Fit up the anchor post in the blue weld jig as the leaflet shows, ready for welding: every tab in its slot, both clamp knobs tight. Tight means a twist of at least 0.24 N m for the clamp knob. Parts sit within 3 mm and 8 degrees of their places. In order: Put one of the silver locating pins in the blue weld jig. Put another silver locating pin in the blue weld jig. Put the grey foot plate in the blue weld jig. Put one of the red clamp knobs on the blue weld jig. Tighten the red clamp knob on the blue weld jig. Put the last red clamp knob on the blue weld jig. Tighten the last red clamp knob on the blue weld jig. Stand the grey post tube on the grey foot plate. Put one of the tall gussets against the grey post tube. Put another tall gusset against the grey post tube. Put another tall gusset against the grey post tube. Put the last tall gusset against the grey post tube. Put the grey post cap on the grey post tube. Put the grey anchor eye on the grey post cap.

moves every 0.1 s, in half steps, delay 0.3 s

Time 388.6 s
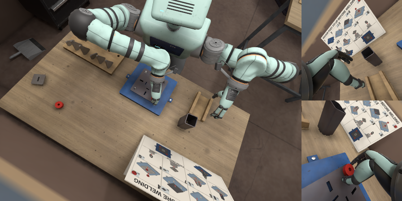C570 R526655309500600500489500401027t513512604i512567605m505536563e458591351 L583624293500600500521500598068t513501604i517421605m503420605e656607328

R498498502
hold
R500498502
R500498502
hold
R498500502
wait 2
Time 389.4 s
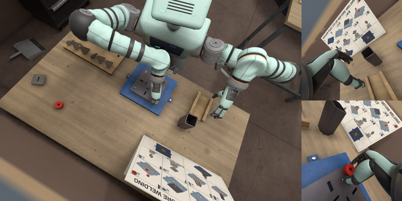C570 R526656309500600500489500401027t513512604i512567605m505536563e458592351 L583624293500600500521500598068t513501604i517421605m503420605e656607328

hold
R500494504
hold
R498494504
R498492502
hold
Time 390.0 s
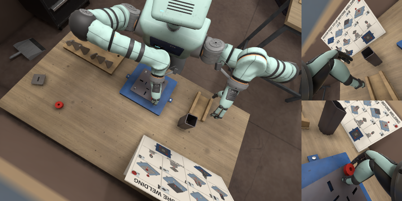C570 R526656310500600500489500401027t513512604i512567605m505536563e458592351 L583624293500600500521500598068t513501604i517421605m503420605e656607328

R500494502
hold
hold
R498496502
hold
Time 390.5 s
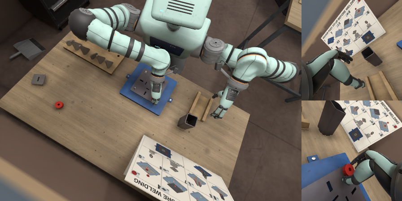C570 R526655309500600500489500401027t513512604i512567605m505536563e458591351 L583624293500600500521500598068t513501604i517421605m503420605e656607328

Rt500503500i501497500
Rt500505500i501495500
Rt500505500
Rt500505500i500495500
Rt500504500i500496500
Rt500504500i500498500
Rt500501500
Rt500505499i500494499m500500499
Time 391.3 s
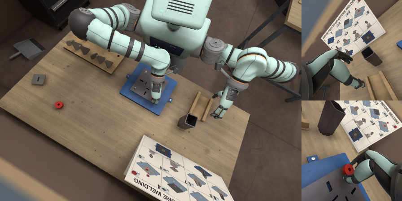C570 R526655309500600500489500401019t513518604i513562605m505536563e458591351 L583624293500600500521500598068t513501604i517421605m503420605e656607328

Rt501510498i501489498m500500497
Rt501511497i502488497
Rt501512497i502487497m500500497
Ri501487497m500500497
hold
Rm500500497
hold
hold
Rm500500498
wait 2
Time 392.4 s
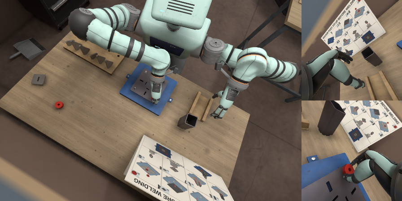C570 R526655309500600500489500401016t513520604i513560605m505537555e458591351 L583624293500600500521500598068t513501604i517421605m503420605e656607328

R500496504500506500500m500501498
R500496504500520500500
R498498502500528500500
R498498502500530500500
R498496504500530500500
R498496504500530500500
R498498502500532500500t506512498
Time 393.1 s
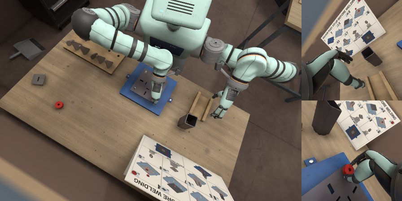C570 R526655309500600500474500403017t511520604i513560605m505538553e463590350 L583624293500600500521500598068t513501604i517421605m503420605e656607328

R498496502500532500500
R498496504500532500500t510513497i500488497
R498498504500528500500
R502496502498518500500
R500496500498512502500t512513498
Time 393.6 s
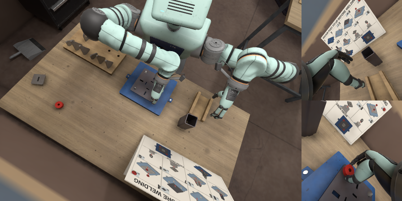C570 R526655309501600500448501415017t507519604i514559605m505538553e470588349 L583624293500600500521500598068t513501604i517421605m503420605e656607328

R498498500500512500500
R500496500500512500500
R498496502500510500500i500489498
R498498502500510500500
R498498502500512500500
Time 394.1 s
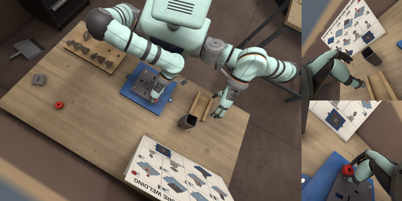C570 R526655309501600500435500424017t510519604i514559605m505538553e474587348 L583624293500600500521500598068t513501604i517421605m503420605e656607328

R498496502500512500500
R498498502500516500500
R498498502500524500500
R498496502500530500500
R500498502500528500500
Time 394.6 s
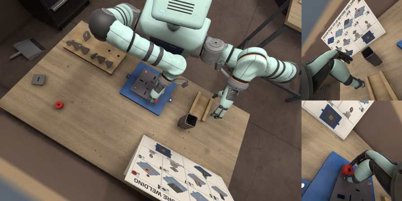C570 R526655309501600500428501431017t510519604i513559605m505538553e476587348 L583624293500600500521500598068t513501604i517421605m503420605e656607328

R500498502498518500500
R500496502498512500500
R500496502500512500500
R500498500500512500500
R498498500500510500500
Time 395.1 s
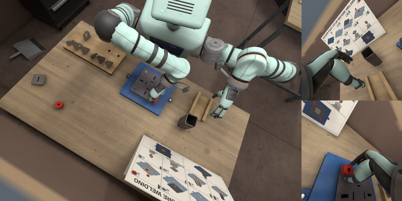C570 R526655309500600500415500447017t509519604i513558605m505538553e480587347 L583624293500600500521500598068t513501604i517421605m503420605e656607328

R498496502500510500500
R498496502500512500500
R498498500500512500500
R500498500498508500500
hold
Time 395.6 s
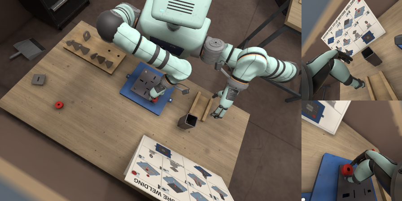C570 R525655310500600500410500456016t509519604i513558605m505538553e482587347 L583624293500600500521500598068t513501604i517421605m503420605e656607328

R500496500500502500500
hold
hold
R500498500500516500500
R498498502500546500500
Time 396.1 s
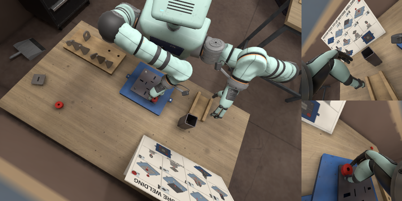C570 R525655310500600500409500460016t508519604i513558605m505538553e482587347 L583624293500600500521500598068t513501604i517421605m503420605e656607328

R498498502498564498500
R500498498498570500500i501493498
R498498498500572500500
R498496498500570500500
R496498498500570500500t508512498i502490498
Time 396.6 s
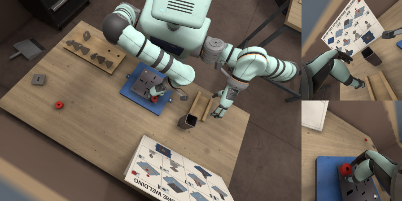C570 R525655311501600500400501494013t507521604i513556605m505538553e488589345 L583624293500600500521500598068t513501604i517421605m503420605e656607328

R498498500500500500500
Rt510510498i501491498
Rt510511498i501490497
hold
hold
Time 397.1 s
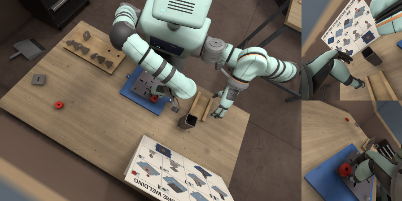C570 R526655312500600501404500528007t504526603i513553605m505538553e490591344 L583624293500600500521500598068t513501604i517421605m503420605e656607328

hold
R496498500500512498500
R498498502500530498500
R498498500500542500500
R500498500498544500500
R500498502498544500500i501491498
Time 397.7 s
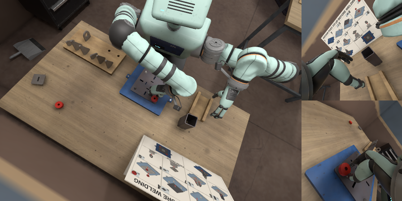C570 R526655312501600501407500537006t505526603i513551604m505538553e490592343 L583624293500600500521500598068t513501604i517421605m503420605e656607328

R498498502500546500500
R496498500500534500500t508509498
Rt508510498i501492497
R494498498500504498500t509510498
hold
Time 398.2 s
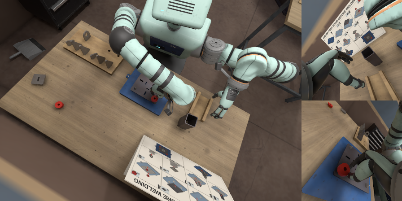C570 R527655313500600501428500570001t505529603i514548604m505538553e489596341 L583624293500600500521500598068t513501604i517421605m503420605e656607328

Rt509510498e510494502
Rt509507499i501495499m500500501
R494498498498500500500t509497501i500505501m500500502
R494498500t507487501i499515501m500499506
R494498500t507485502i499517501m500499508
